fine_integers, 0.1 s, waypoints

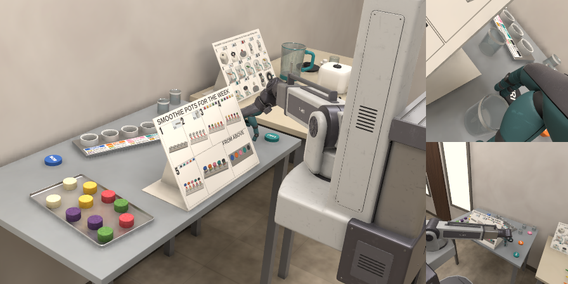R 563 -332 50, 0 0 -100, 94 35 0, 80, tips 15 0 122, 24 94 122, 7 95 123, -9 32 78, -18 32 70. Base. Camera -401 1263 914, 51 -74 -44, -80 -59 6
56312,-33180,5013,17943,25768,16,7996,1528,-14,12206,2389,9446,12156,655,9519,12291,-898,3154,7848,-1847,3186,7035,0,0,0

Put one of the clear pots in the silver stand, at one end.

56295,-33237,5084,18084,25655,2,7269,1528,286,12206,2389,8297,12256,655,9169,12291,-898,3083,7764,-1820,3195,7058,0,0,0
